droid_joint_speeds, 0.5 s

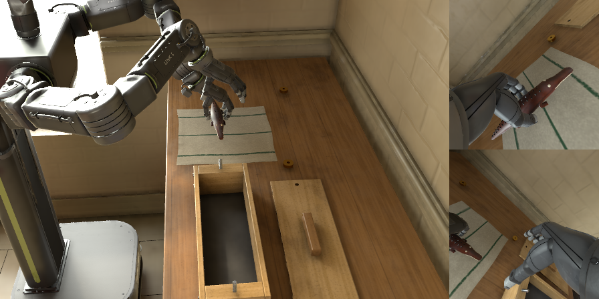R joints 110 44 -92 107 74 -81 64, 550 -147 227, 0 0 -100, 100 0 0, 81, tips 13 -10 103, 18 89 104, 3 89 105, -11 90 102, -24 88 86. L joints 102 18 -110 101 59 -70 94, 545 -3 64, 1 0 -100, -100 -1 -1, 41, tips 12 -11 104, 18 -64 105, 3 -64 105, -11 -64 102, -23 -60 92. Torso joints 658. Base. Camera 474 -1210 893, 6 78 -62, 100 -8 0

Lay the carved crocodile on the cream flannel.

[0.00, 0.00, 0.00, 0.00, 0.00, 0.00, 0.00, 0.00, 0.000, 0.000, 0.000, 0.000, 0.000, 0.000, 0.000, 0.000, 0.000, 0.000, 0.000, 0.000, 0.000, 0.000, 0.000, -0.11, 0.00, -0.05, 0.13, -0.18, -0.02, 0.15, 0.68, 0.000, 0.000, 0.000, 0.000, 0.000, 0.000, 0.000, 0.000, 0.000, 0.000, 0.000, 0.000, 0.000, 0.000, 0.000, 0.000, 0.000, 0.000, 0.000]
